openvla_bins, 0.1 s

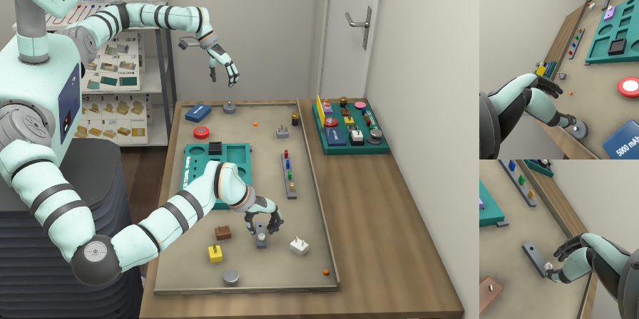R 52 162 1156, 1 81 59, 96 -17 22, 27, tips 13 19 104, 18 59 105, 3 59 105. L -53 -248 1566, 1 81 59, -86 -29 42, 49, tips 13 -8 105, 18 -70 106, 4 -70 106. Base. Camera 1670, -1 -81 -59

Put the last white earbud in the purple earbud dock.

128 132 131 128 128 128 85 128 128 128 128 128 128 128 128 128 128 128 128 128 128 128 156 128 128 128 128 128 128 128 128 128 128 128 128
